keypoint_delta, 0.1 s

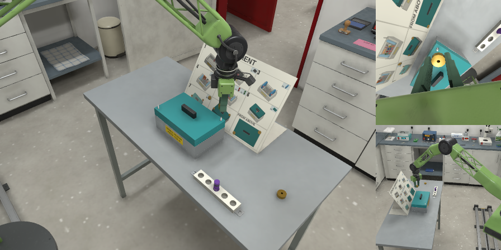R 115 654 785, 0 100 0, -2 0 -100, 28. Base. Camera 818, -1 68 73, 100 1 0

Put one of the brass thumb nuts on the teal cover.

R500504503499500472501500528 B500500500
